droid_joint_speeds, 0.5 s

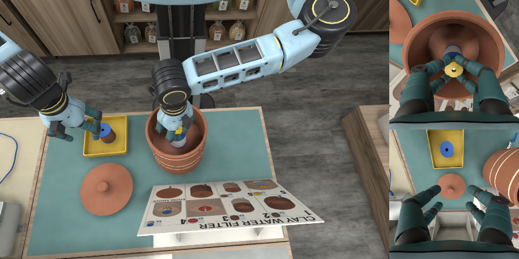R joints 72 64 -74 113 82 -92 -43, 440 -269 279, 0 1 -100, -1 100 1, 46, tips 19 -31 131, 19 32 131, -19 32 131, -19 -31 131. L joints 84 10 -97 89 -95 82 -148, 427 -34 231, -1 1 -100, -67 74 1, 4, tips 20 8 129, 19 -12 130, -19 -13 130, -19 11 130. Torso joints 864. Base. Camera 686 -19 818, -40 5 -92, 7 100 3

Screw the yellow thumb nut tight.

[0.00, 0.00, 0.00, 0.00, 0.00, 0.00, 0.00, 0.59, 0.000, 0.000, 0.000, 0.000, 0.000, 0.000, 0.000, 0.000, 0.000, 0.000, 0.000, 0.000, 0.00, 0.00, 0.00, 0.00, 0.00, 0.00, 0.00, 0.74, -0.001, 0.044, 0.010, 0.000, -0.049, 0.014, 0.000, -0.047, 0.015, 0.000, 0.050, 0.015, 0.000, 0.000, 0.000, 0.000]
